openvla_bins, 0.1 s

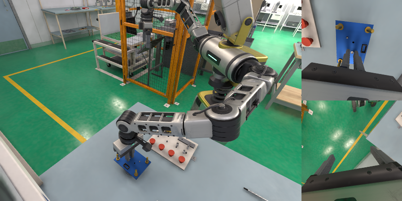R -30 -357 929, -6 79 61, 21 61 -77, 110. L -90 235 637, -6 79 61, -71 40 -58, 12. Base. Camera 647, 6 -79 -61

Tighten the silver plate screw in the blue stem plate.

128 128 128 128 128 128 255 128 128 128 128 128 128 29 128 128 128
